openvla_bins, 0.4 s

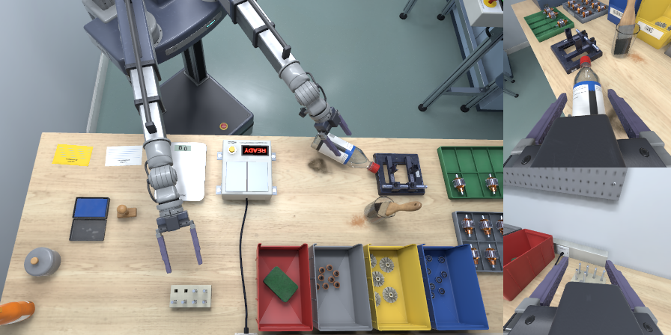R -181 259 875, 24 97 -2, -96 23 -14, 72. L 313 -85 1120, 61 58 54, -49 81 -32, 80. Camera 1104, 4 -35 -94

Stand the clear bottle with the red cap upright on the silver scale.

128 128 128 128 128 128 230 129 132 138 136 114 133 255
